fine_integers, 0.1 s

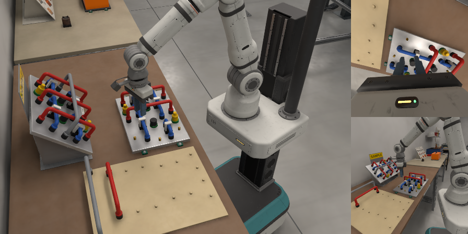R 482 -123 130, 0 0 -100, 5 -100 0, 26. Base. Camera 1025 783 978, -47 -60 -64, -79 62 0
48191,-12340,13018,31376,863,32,2649,0,0,0

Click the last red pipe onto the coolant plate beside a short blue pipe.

51514,-9739,12797,31250,3602,121,2649,-5,-1,0
